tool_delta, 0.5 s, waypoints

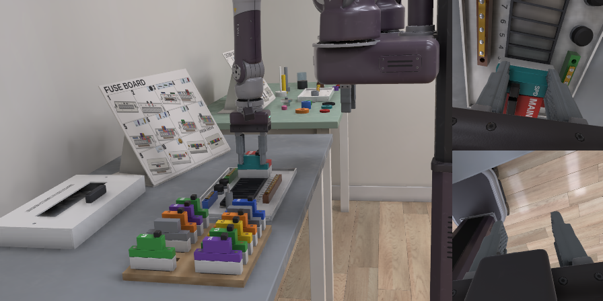R 355 295 1775, 0 100 0, 40 0 92, 58. L 44 359 1445, 0 100 0, -97 -1 25, 44. Base. Camera 427, -1 22 97, 100 6 0

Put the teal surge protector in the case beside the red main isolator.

R500500500500500501500 L500500502500500501519 B500500500
